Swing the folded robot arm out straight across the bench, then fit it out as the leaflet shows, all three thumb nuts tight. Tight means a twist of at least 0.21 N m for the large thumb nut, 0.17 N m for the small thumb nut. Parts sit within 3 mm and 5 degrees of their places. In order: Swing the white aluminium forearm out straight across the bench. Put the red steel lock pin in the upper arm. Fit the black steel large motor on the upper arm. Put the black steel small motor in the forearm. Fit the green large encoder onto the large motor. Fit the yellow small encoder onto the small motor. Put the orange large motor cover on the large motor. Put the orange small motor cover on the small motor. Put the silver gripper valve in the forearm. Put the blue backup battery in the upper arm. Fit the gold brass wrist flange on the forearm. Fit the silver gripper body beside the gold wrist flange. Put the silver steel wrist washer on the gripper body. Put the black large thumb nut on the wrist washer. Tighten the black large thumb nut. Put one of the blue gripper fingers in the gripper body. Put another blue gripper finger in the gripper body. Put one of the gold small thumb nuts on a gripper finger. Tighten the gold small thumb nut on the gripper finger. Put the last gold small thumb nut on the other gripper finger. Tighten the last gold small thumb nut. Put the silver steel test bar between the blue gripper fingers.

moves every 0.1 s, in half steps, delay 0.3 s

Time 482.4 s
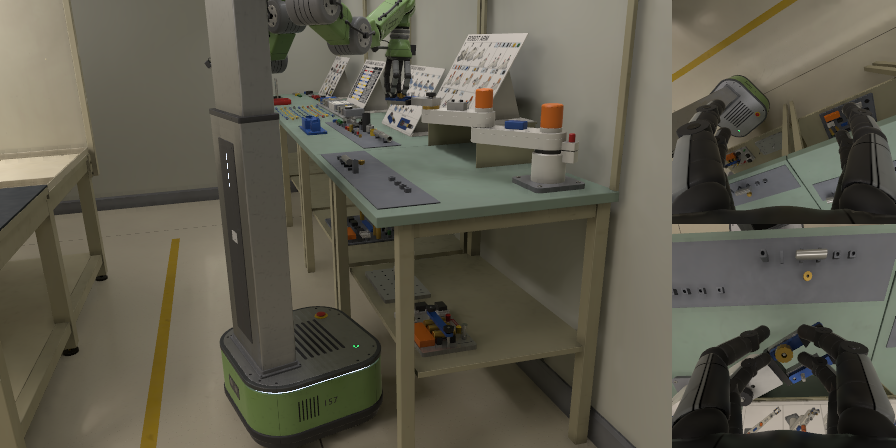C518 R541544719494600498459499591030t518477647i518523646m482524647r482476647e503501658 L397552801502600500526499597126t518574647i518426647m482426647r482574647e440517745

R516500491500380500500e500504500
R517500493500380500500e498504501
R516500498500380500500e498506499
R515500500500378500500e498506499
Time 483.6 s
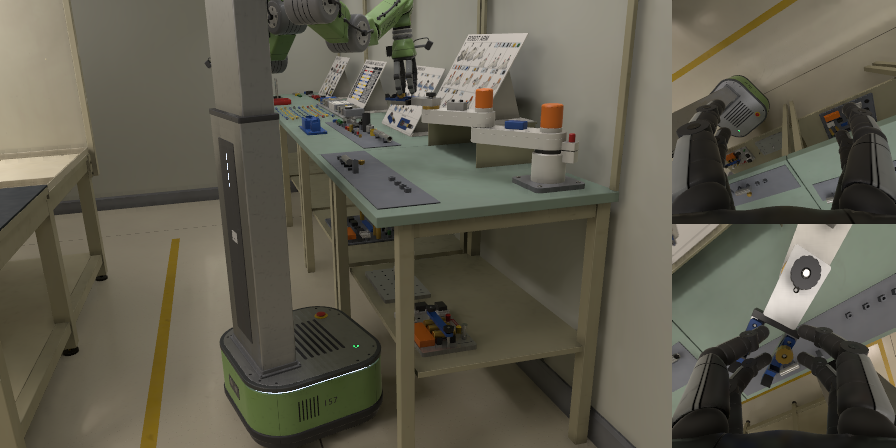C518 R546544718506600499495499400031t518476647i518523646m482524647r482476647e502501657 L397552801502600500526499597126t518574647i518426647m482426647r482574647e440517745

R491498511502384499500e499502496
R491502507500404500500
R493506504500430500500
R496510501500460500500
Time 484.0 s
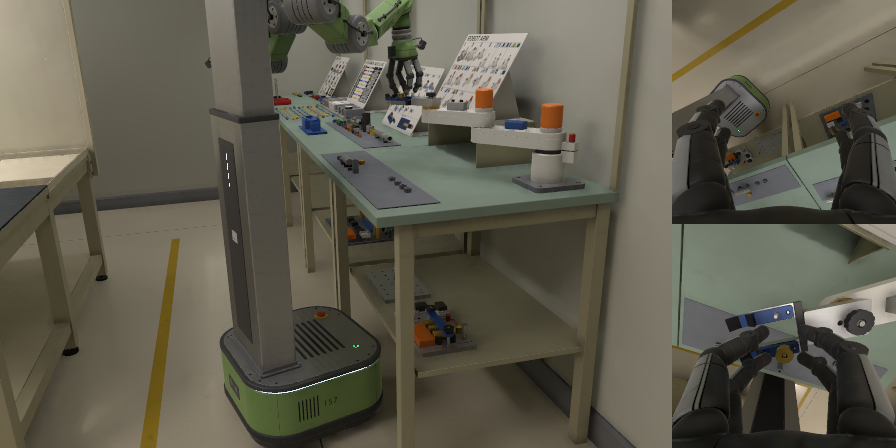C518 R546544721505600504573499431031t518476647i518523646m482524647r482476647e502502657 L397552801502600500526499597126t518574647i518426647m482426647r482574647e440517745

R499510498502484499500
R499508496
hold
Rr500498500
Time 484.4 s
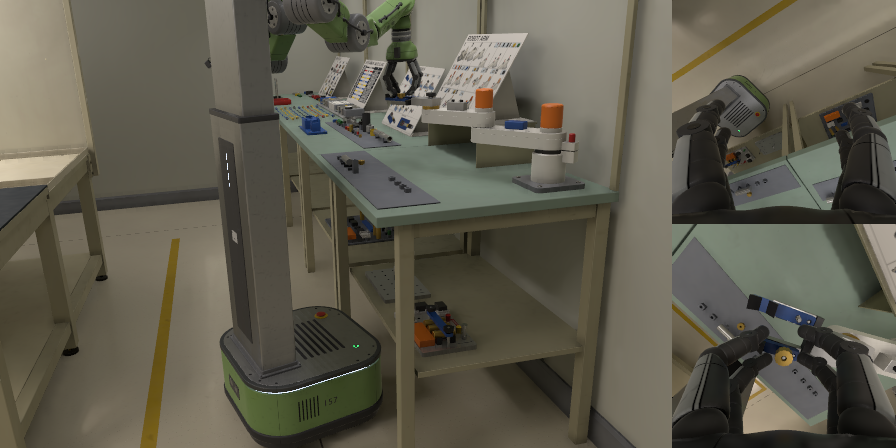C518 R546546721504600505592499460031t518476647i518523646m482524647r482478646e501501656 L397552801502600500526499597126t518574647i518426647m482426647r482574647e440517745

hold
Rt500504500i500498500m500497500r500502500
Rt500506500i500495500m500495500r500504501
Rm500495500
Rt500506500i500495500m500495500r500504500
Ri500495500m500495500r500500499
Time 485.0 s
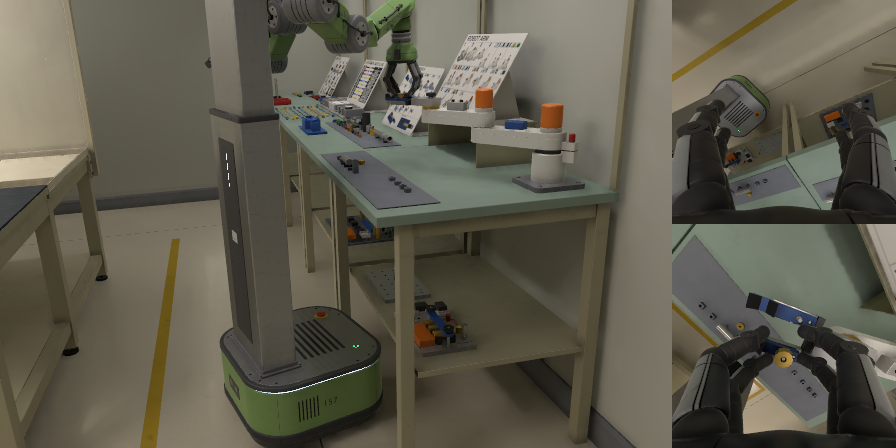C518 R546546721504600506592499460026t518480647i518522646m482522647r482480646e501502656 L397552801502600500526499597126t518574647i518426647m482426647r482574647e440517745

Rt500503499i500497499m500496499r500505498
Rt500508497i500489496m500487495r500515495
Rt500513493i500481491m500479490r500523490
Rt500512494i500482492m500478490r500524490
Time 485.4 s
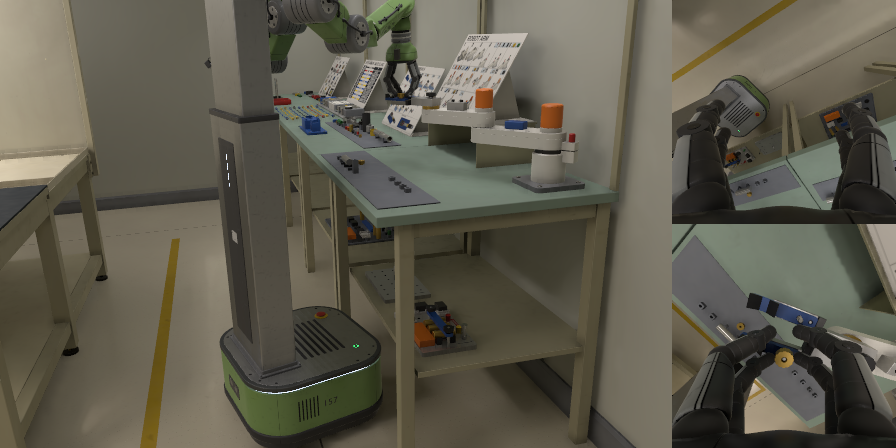C518 R546546721504600506592499460015t518485647i518516646m482518647r482481646e501502656 L396552801502600500526499597126t518574647i518426647m482426647r482574647e440517745

Rt500506497i500491496m500481492r500521492
R501500498500502500500t500492504i500509505m500498501r500503501
R503500497500516500500m500497501
R505498495500534500500r500504500
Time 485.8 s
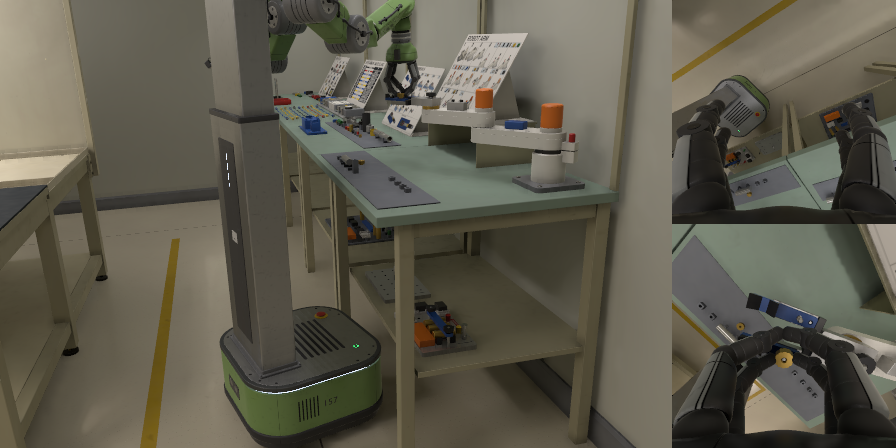C518 R546547721504600506592499460000t518493643i518505641m482517646r482483646e501502656 L396552801502600500526499597126t518574647i518426647m482426647r482574647e440517745

R506500492500560500500r500506499
R509502489500582500500m500495499r500507499
R509502487500598500500m500494498
R508502485500608500500i500501500m500493498r500507498
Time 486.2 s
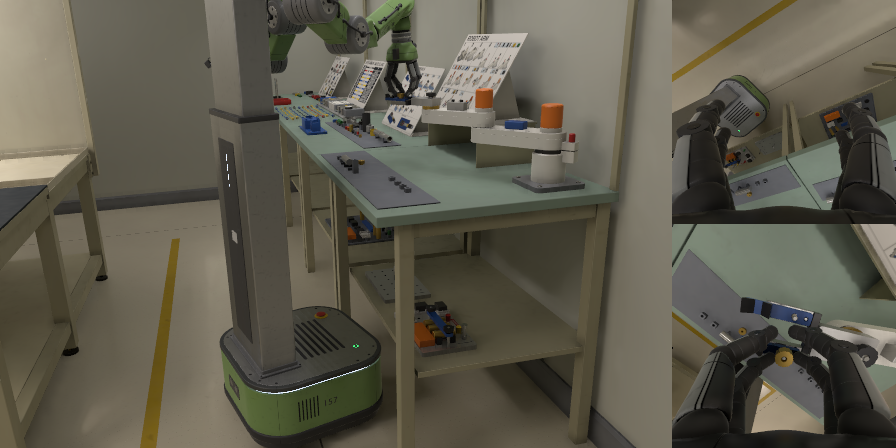C518 R546546721505600505579499439012t518486646i518514646m482518648r482482648e501503656 L396552801502600500526499597126t518574647i518426647m482426647r482574647e440517745

R505502482500614500500r500508497
R503502480500614500500m500492497r500509497
R499502482500614500500
R495500483500614500500m500491497r500510497e504500505
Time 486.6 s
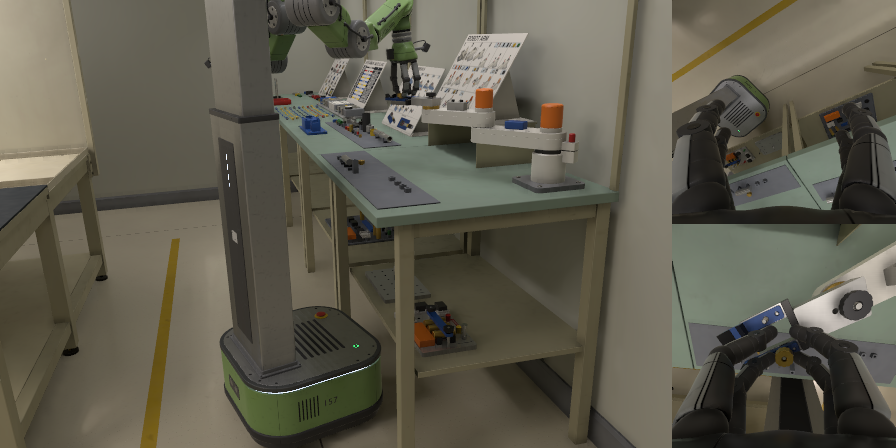C518 R546546719507600500515499401013t518486647i518514646m482518648r482482648e502506657 L396552801502600500526499597126t518574647i518426647m482426647r482574647e440517745

R491500484498614501500r500510497e501480502 Le500502500
R490500486498614501500r500511496
R488500489500612500500m500490496
R485500492500614500500m500489496r500512496
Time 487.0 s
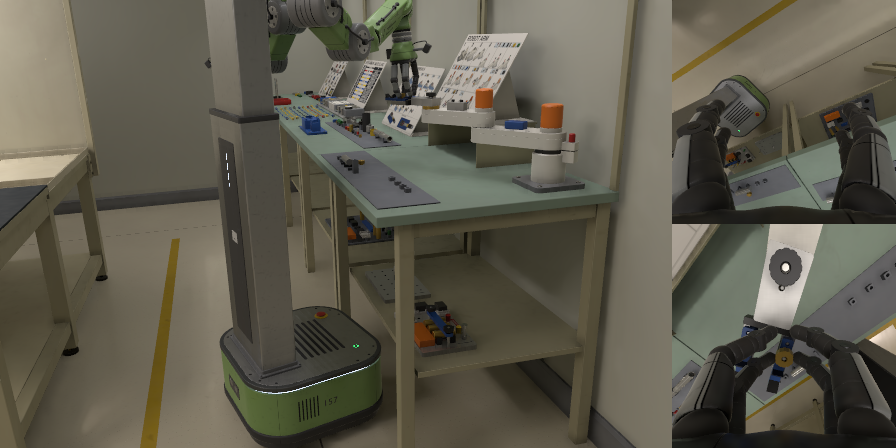C518 R545546717504600495436499423013t518486647i518515646m482518648r482482648e502505658 L397552801502600500526499597126t518574647i518426647m482426647r482574647e440517745

R484500494500614500500r500512496
R485500498500614500500m500488496
R486500502500612500500r500513495
R487500504501612502500m500487495r500513495
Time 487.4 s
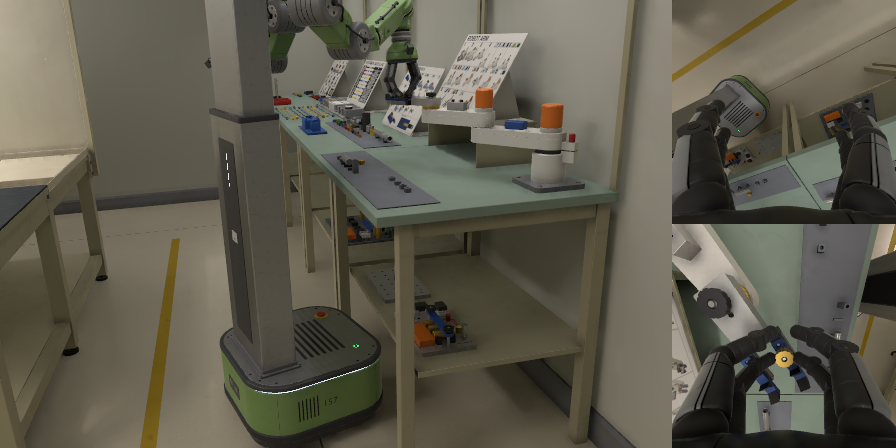C518 R542546716500600494400499496013t518486647i518515646m482518647r482483647e503507659 L397552801502600500526499597126t518574647i518426647m482426647r482574647e440517745

R488500508501614502500m500486495r500514495
R490500509500614500500
R493500512500614500500m500486495r500515495
R496500514500610500500m500485494r500515494
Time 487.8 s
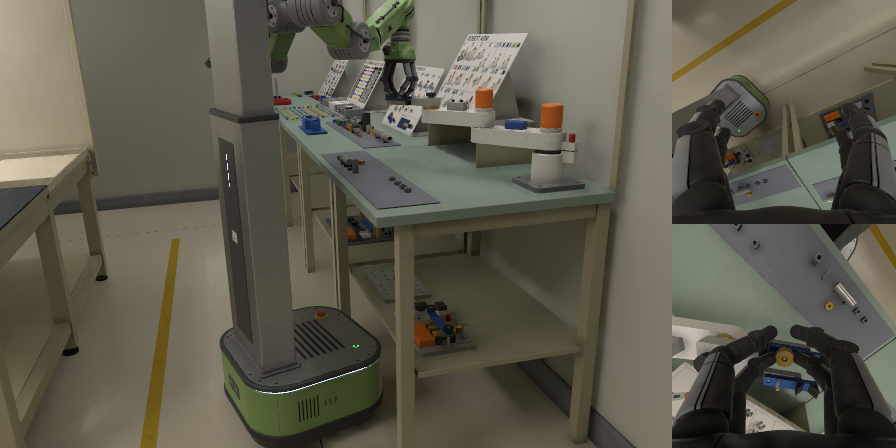C518 R541546718495600496430499571013t518486647i518515646m482517647r482483647e503506659 L396552801502600500526499597126t518574647i518426647m482426647r482574647e440517745

R499498511500592500500m500484494
R500498506500570500500r500516494
R501498502500540500500m500484494
Rm500483494r500517493
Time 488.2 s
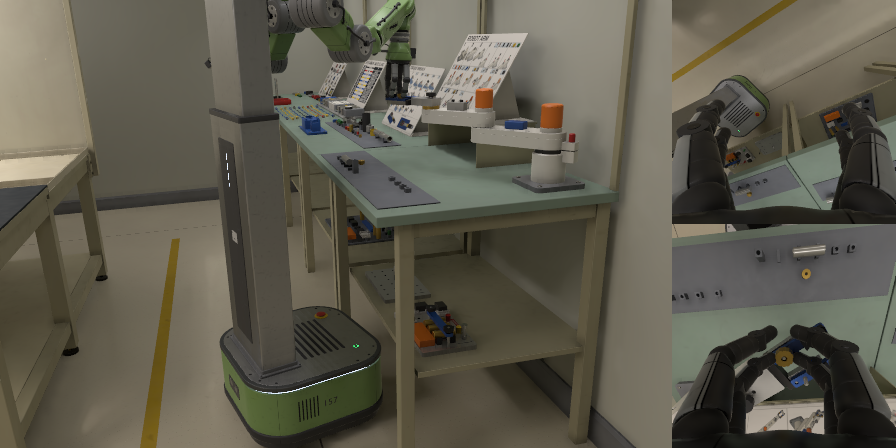C518 R541546720494600500499500600013t518486647i518515646m482517647r482483647e503508659 L397552801502600500526499597126t518574647i518426647m482426647r482574647e440517745

hold
Rm500482493
Rr500518493
Rm500481493
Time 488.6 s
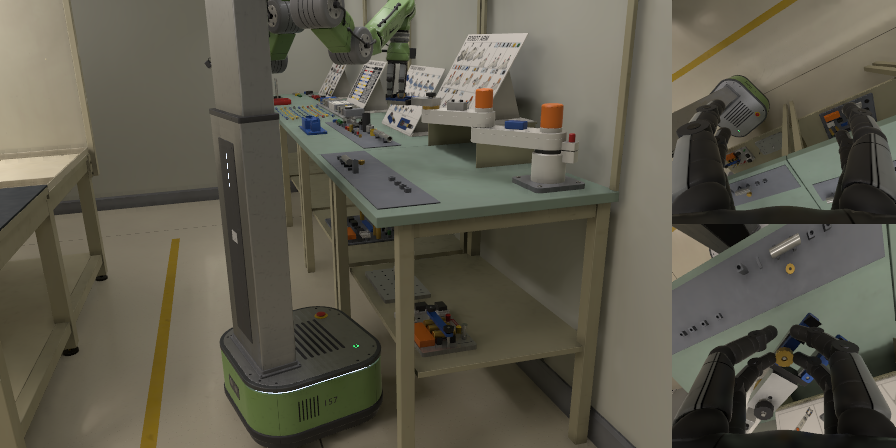C518 R541546721494600501517500599013t518486647i518515646m482518647r482483647e504509659 L397552801502600500526499597126t518574647i518426647m482426647r482574647e440517745

Rt500494500i500506500m500487493r500512493
R499498498t500491500i500509500m500491494r500508494
R499496498502498499500m500492494r500507494
R499488498502496499500i500506500m500493495r500506495e499484496 Le500502500
R500484494500484500500m500494496r500505496
R500486492500464500500i500501500m500495497r500504497
R499496488500434500500m500505502r500497501
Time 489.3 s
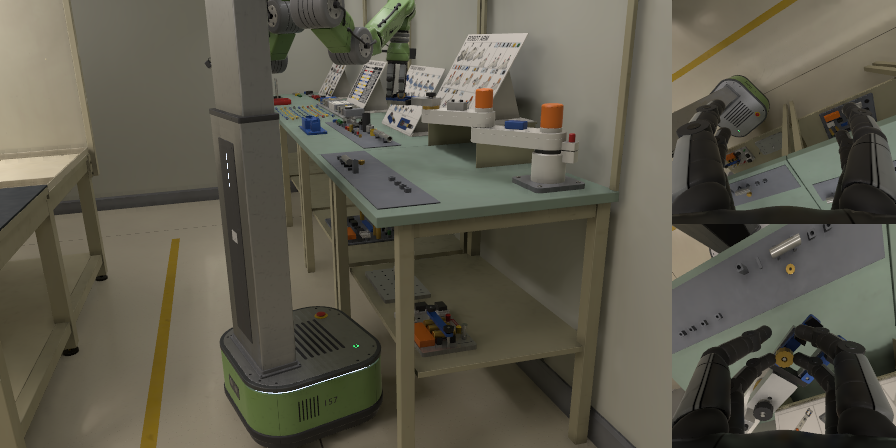C518 R541546721494600502516499599029t518477647i518522646m482518645r482482645e503508659 L397552801502600500526499597126t518574647i518426647m482426647r482574647e440518745

R502496485500406500500m500510504r500492504
R506500484500390500500m500510504r500491504
R508500485500386500500r500493503
R511500487500384500500e498484499
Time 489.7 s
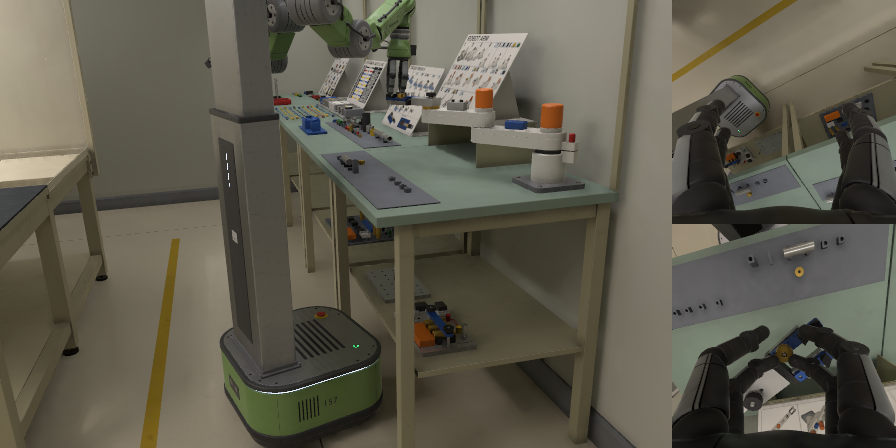C518 R541544720493600500480499598031t518477647i518524646m482515643r482485642e503502658 L396552801502600500526499597126t518574647i518426647m482426647r482574647e440517745

R513498488500384500500e498498501
R514500492500382500500e498504501
R515500496500382500500e498504499
R516500498500384500500e498506499
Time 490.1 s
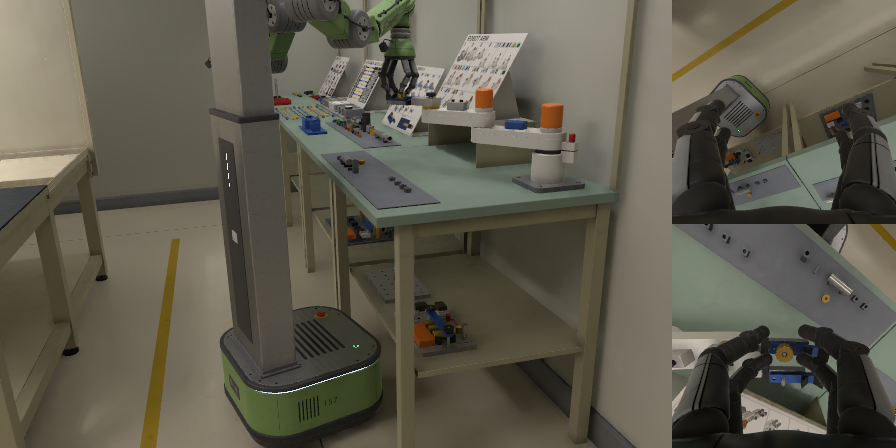C518 R541544718496600495414499550031t518477647i518524646m482523646r482477646e503499658 L397552801502600500526499597126t518574647i518426647m482426647r482574647e440517745

R516500499500384500500e498508499
R514500504500384500500e497506497
R512498507502382499500e496504495
R509498510502384499500e496504495
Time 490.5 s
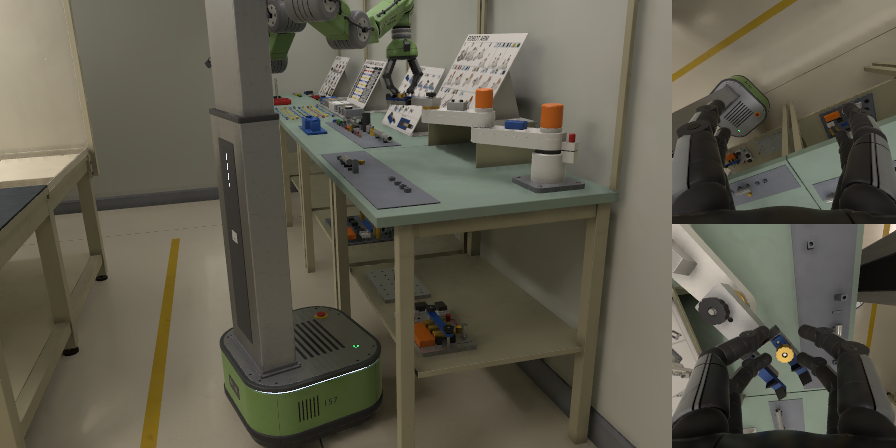C518 R544544716501600493405498467031t518477647i518524646m482523646r482477646e502500658 L397552801502600500526499597126t518574647i518426647m482426647r482574647e440517745

R507500510500384500500e497508497
R504500513500384500500e497504497
R500498515502384499500e497504497
R496498514502382499500e496502495
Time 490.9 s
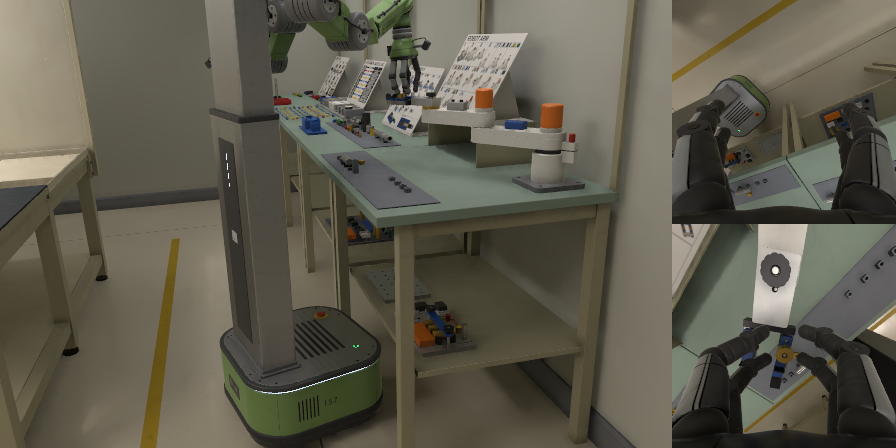C518 R546544717505600496463499407031t518477647i518524646m482523646r482477646e502501657 L397552801502600500526499597126t518574647i518426647m482426647r482574647e440517745

R493500512502384499500e499504496
R493500510500396500500e499500498
R493504506500420500500
R494508502502448499500
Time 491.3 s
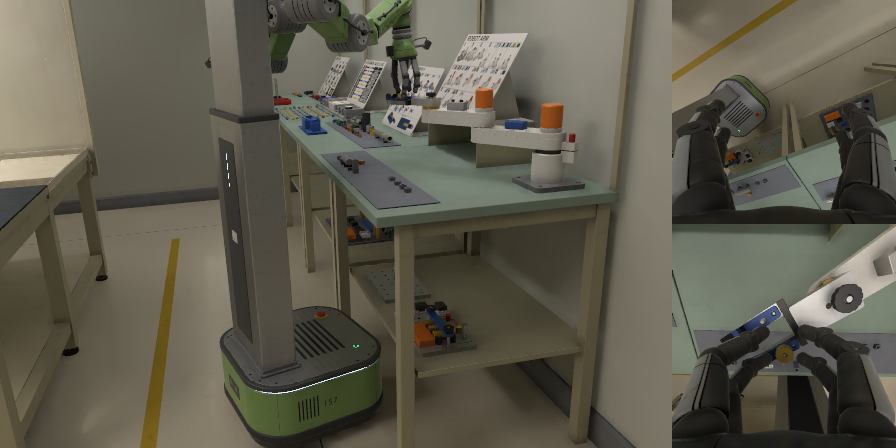C518 R546544720506600502547499412031t518477647i518524646m482523646r482477646e502501657 L397552801502600500526499597126t518574647i518426647m482426647r482574647e440517745

R498512499502474499500
R499508498
Rr500499501
R499502498r500498501
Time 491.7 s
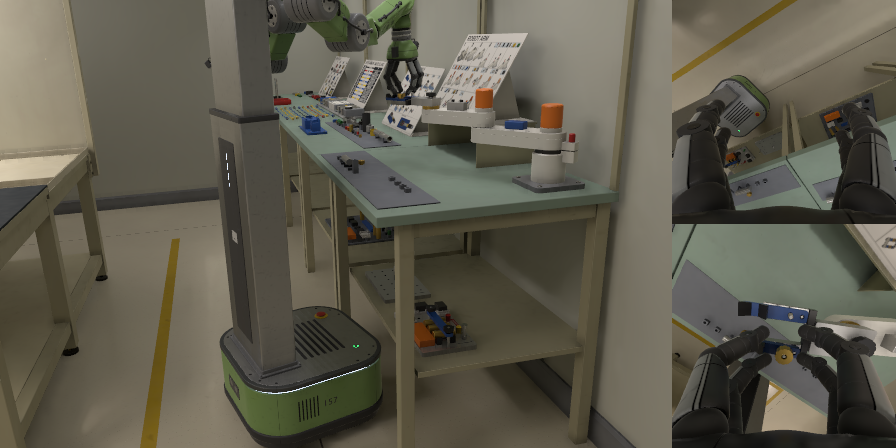C518 R546545721505600505584499446031t518477647i518524646m482523646r482477646e501501656 L397552801502600500526499597126t518574647i518426647m482426647r482574647e440517745

R499502498
Rr500497501
Rt500505500i500496500m500496500r500503501
hold
Rt500505500i500496500r500504500
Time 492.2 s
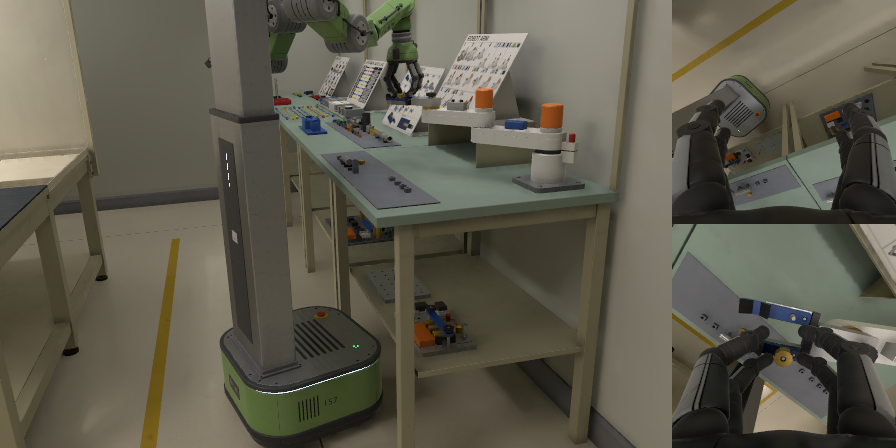C518 R546546721504600505585499448031t518477647i518524646m482523646r482479646e501501656 L397552801502600500526499597126t518574647i518426647m482426647r482574647e440517745

R499500498500500500500t500505500i500496500m500496500r500499500
Ri500496500m500496500r500499500
Ri500496500
Rt500501499i500498499m500498499r500503499
Rt500508497i500489496m500489496r500513496
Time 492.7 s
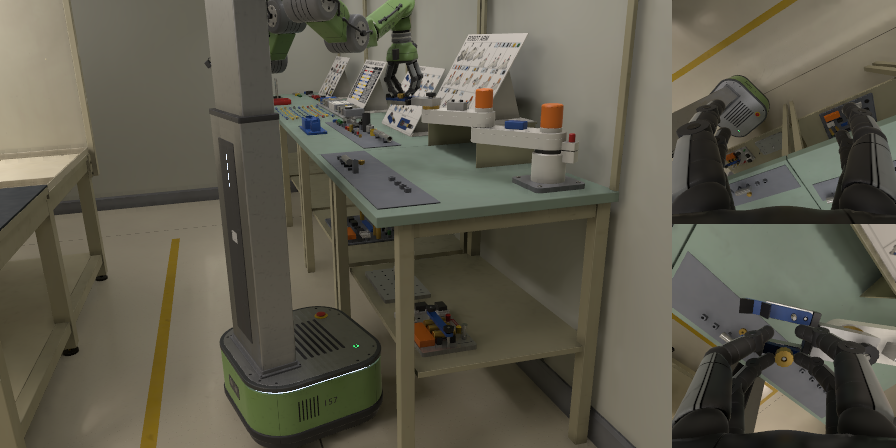C518 R546546721504600505585499448020t518484647i518519646m482519646r482481646e501501656 L396552801502600500526499597126t518574647i518426647m482426647r482574647e440517745

Rt500514494i500480491m500479491r500523491
Rt500519491i500474487m500471486r500530485
Rt500512494i500483491m500473487r500528487
Rt500491504i500510505m500498501r500502501
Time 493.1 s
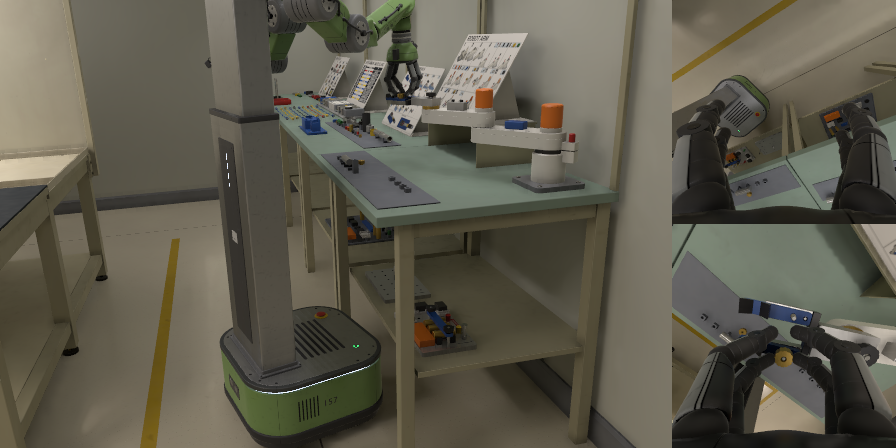C518 R546547721504600505585499447001t518492644i518508643m482517646r482482646e501501656 L397552801502600500526499597126t518574647i518426647m482426647r482574647e440517745

Rr500503501
hold
R501500498500506500500i500505502m500496500r500505500
R503500497500518500500r500506499
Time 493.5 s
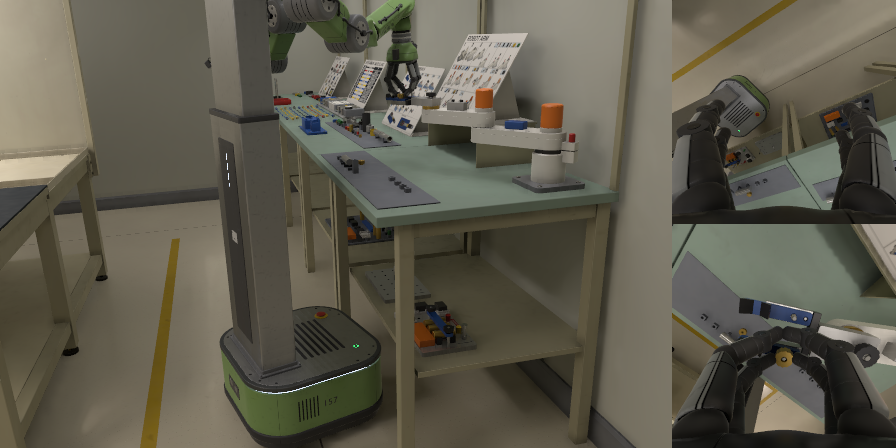C518 R546546721504600505585499448005t518489646i518510644m482518647r482482647e501501656 L397552801502600500526499597126t518574647i518426647m482426647r482574647e440517745

R505502495500536500500m500495499
R506502492500554500500m500494499r500507498
R507502490500570500500m500493498r500507498
R507502488500582500500r500508498
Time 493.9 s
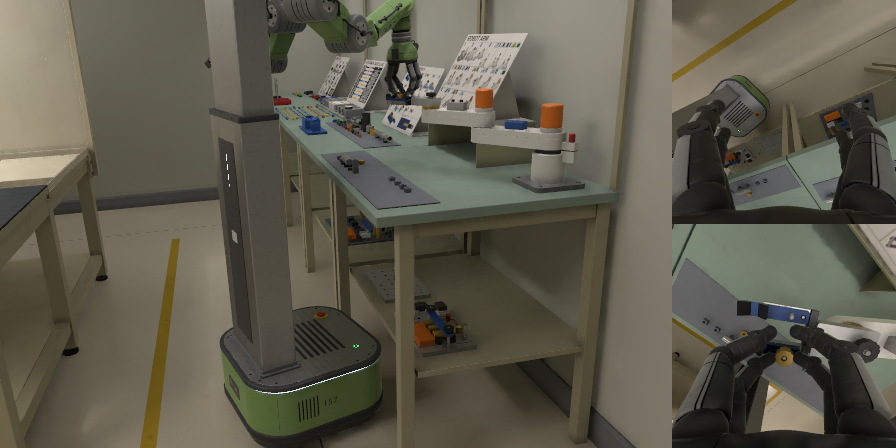C518 R546546721505600504577499436013t518485647i518515646m482518648r482482648e501502656 L396552801502600500526499597126t518574647i518426647m482426647r482574647e440517745

R505502488500578500500m500492498r500508497
R503502489500564500500m500492497r500509497
R502502491500542500500
Rm500491497r500510497
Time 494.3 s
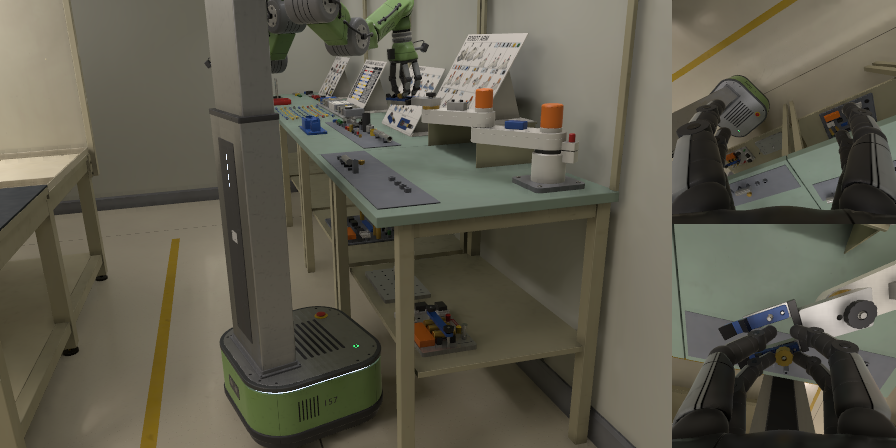C518 R546546719506600501533499406013t518485647i518515646m482518648r482482648e502504657 L396552801502600500526499597126t518574647i518426647m482426647r482574647e440517745

R501500496499504498500m500491497r500511496
Rm500490497
Rr500512496
Rt500495500i500506500m500495497r500506496
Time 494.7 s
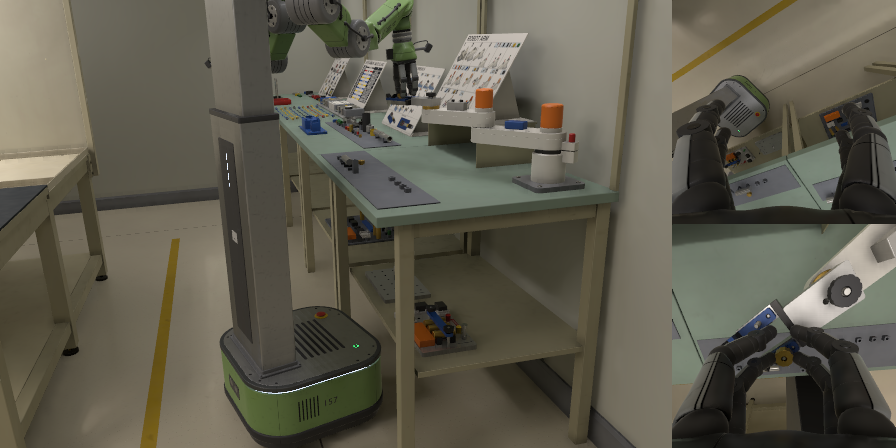C518 R546546719507600500515499401013t518485647i518515646m482517647r482482648e502505657 L396552801502600500526499597126t518574647i518426647m482426647r482574647e440517745

R501500498t500491500i500509500m500500497r500502496
R501502498500506500500m500501497r500501496
R501500496500514500500m500502497r500500497
R501500496500520500500r500500498
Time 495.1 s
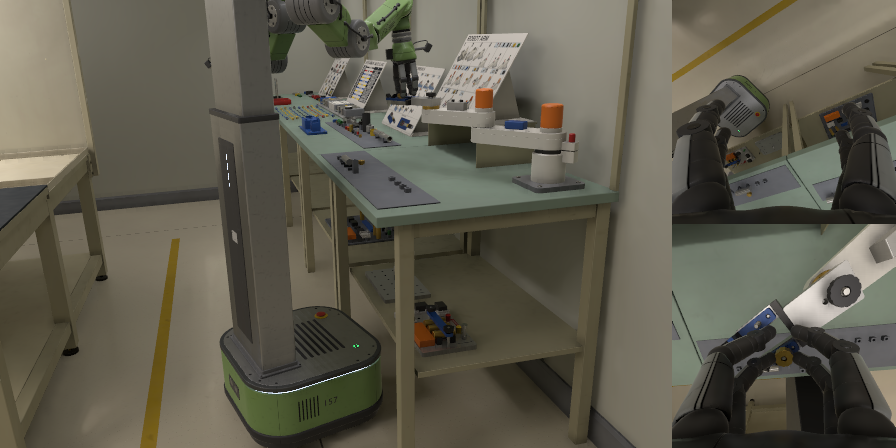C518 R546546719507600500515499401022t518481647i518519646m482518647r482482646e502505657 L396552801502600500526499597126t518574647i518426647m482426647r482574647e440517745

R501500496500520500500m500503500r500499499
R501498496500516500500m500504502r500499500
Rm500504503r500498501
Rr500497502
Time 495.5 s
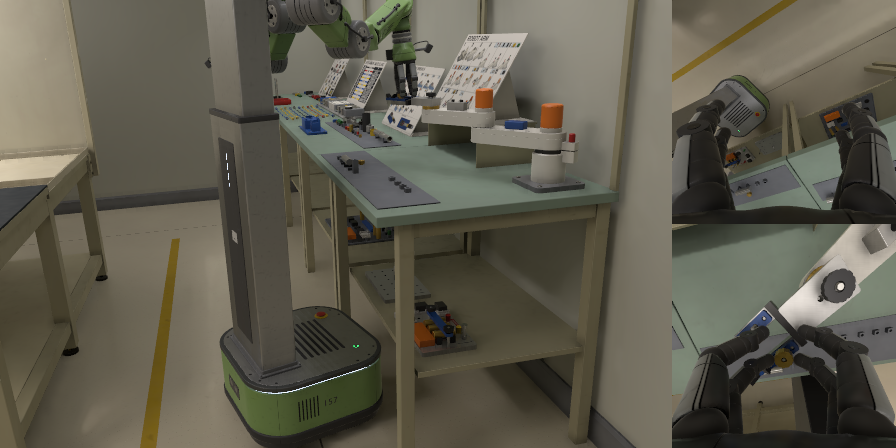C518 R546547718507600499503499400031t518476647i518523646m482520644r482480644e502505657 L397552801502600500526499597126t518574647i518426647m482426647r482574647e440517745

Rr500497502
Rr500498502
R498500499
R496500499
R495500497
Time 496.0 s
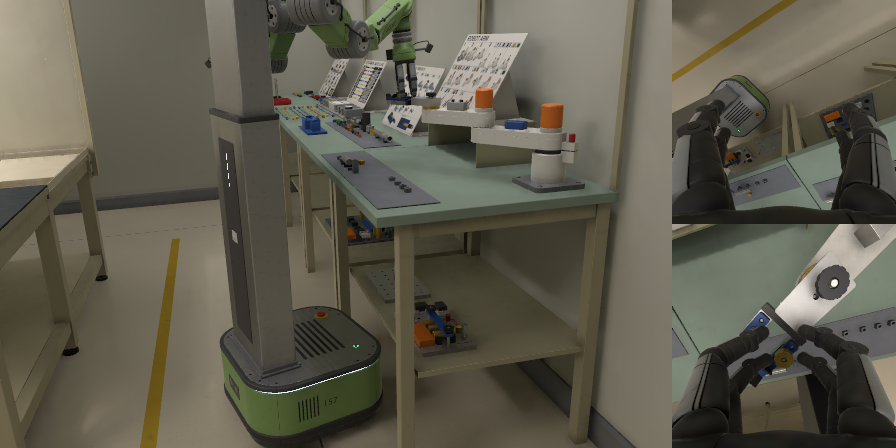C518 R546547718507600499499499400031t518476647i518523646m482524647r482477646e502505657 L397552801502600500526499597126t518574647i518426647m482426647r482574647e440517745

hold
hold
hold
Rt500505500i500495500m500495500r500505500
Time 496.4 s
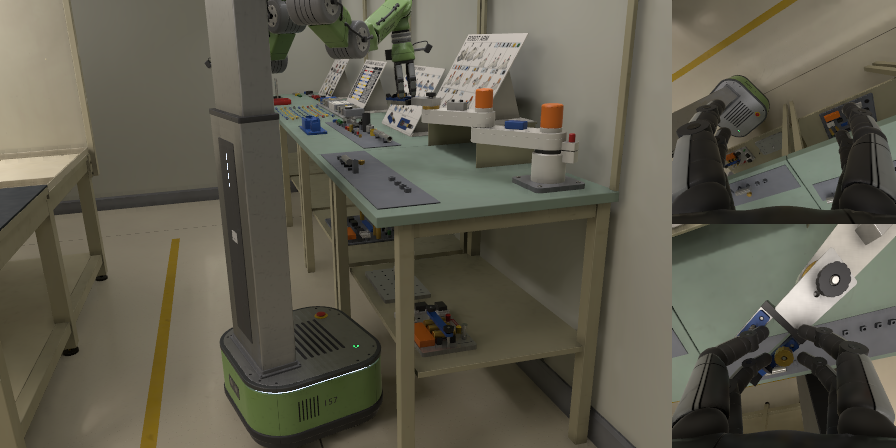C518 R546547718507600499499499400031t518476647i518523646m482524647r482477647e502505657 L397552801502600500526499597126t518574647i518426647m482426647r482574647e440517745

R502500499
Rt500505500m500495500r500505500
Rt500505500i500495500m500494500r500505500
Rt500505500i500495500m500494500r500505500
Rt500505500m500499500r500501500
Rt500505500i500495500m500500499
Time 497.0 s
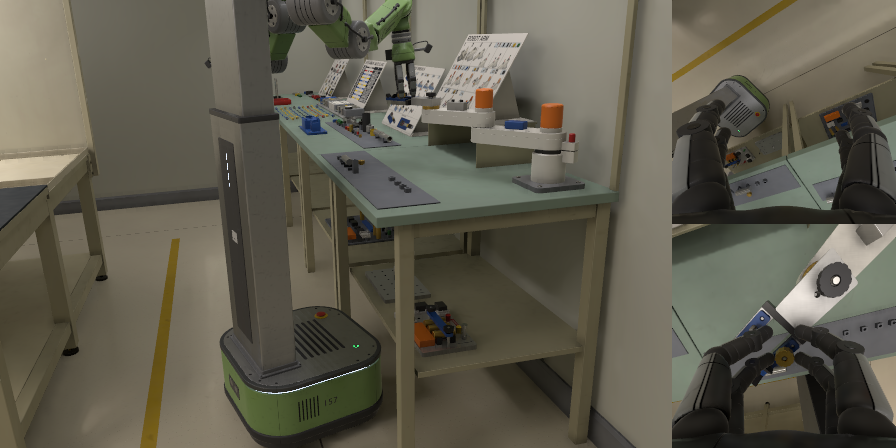C518 R546547718507600499499499400021t518481647i518519646m482520647r482481647e502505657 L397552801502600500526499597126t518574647i518426647m482426647r482574647e440517745

R499500498t500505500i500495500r500500499
Rt500505500i500495500
Rt500505500i500495500
Rt500505500i500495500
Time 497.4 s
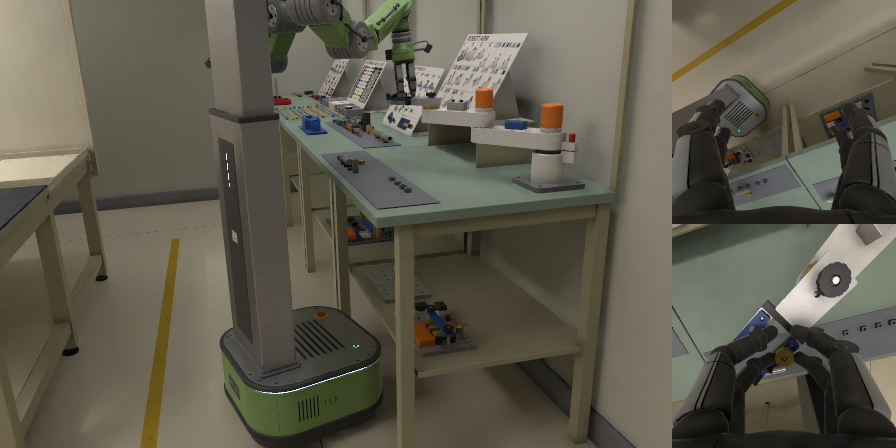C518 R546547718507600499499499400010t518488647i518514647m482519647r482481647e502505657 L396552801502600500526499597126t518574647i518426647m482426647r482574647e440517745

Rt500504500i500495500
Rt500501500i500499500m500498500r500501500
Rt500507496i500489495m500488496r500512496
Rt500517490i500476485m500474488r500526488
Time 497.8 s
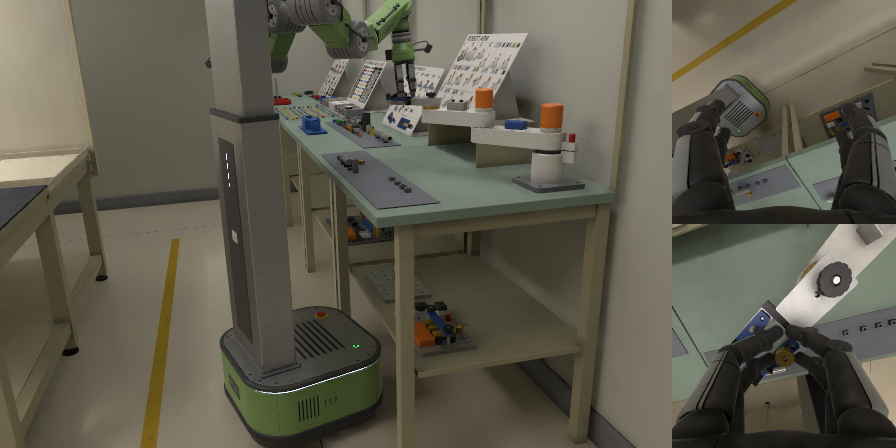C518 R546547718507600499499499400000t518494647i518508647m482520647r482481647e502505657 L397552801502600500526499597126t518574647i518426647m482426647r482574647e440517745

Rt500526483i500464474m500461477r500538478
Rt500526482i500463472m500460475r500539476
Rm500461476
hold
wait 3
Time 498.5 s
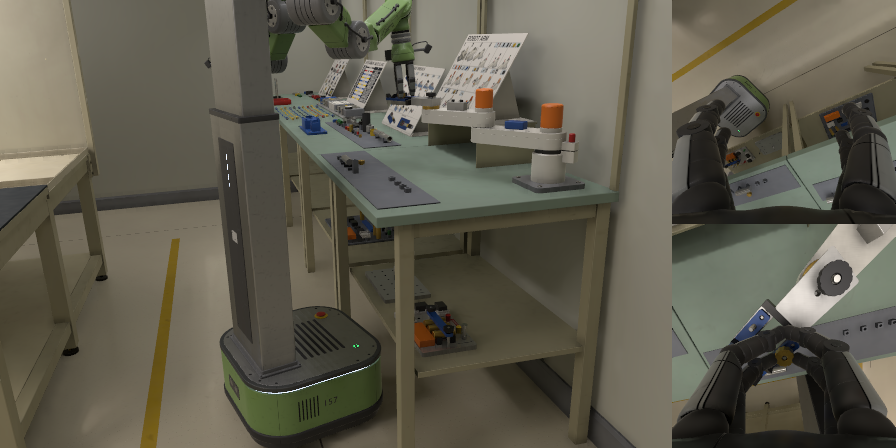C518 R546547718507600498500499400000t518497645i518506645m482516646r482484645e502505657 L396552801502600500526499597126t518574647i518426647m482426647r482574647e440517745

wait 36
R503498495502512499500
R502498493502534499500
R501498489500554500500
R499498488501570502500
R499498490501560502500
R500498494500532500500
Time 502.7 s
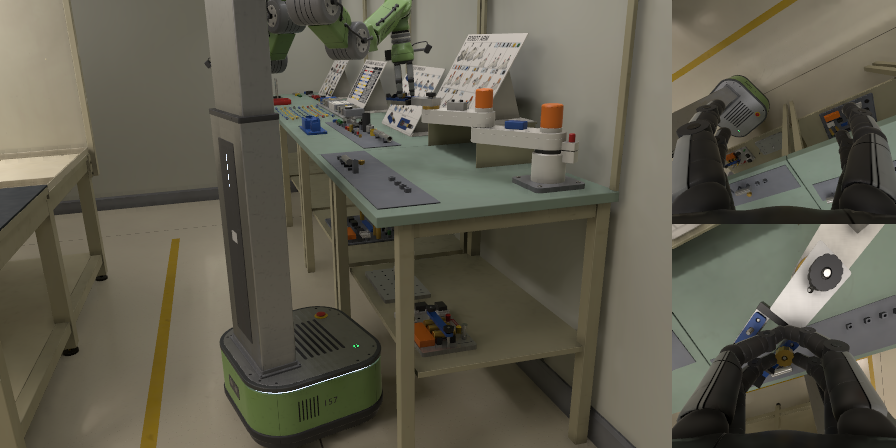C518 R545547718507600498478499402000t518497645i518506645m482516646r482484645e502506657 L396552801502600500526499597126t518574647i518426647m482426647r482574647e440517745

hold
hold
R498498492500534500500
R497498488500562500500e500490500
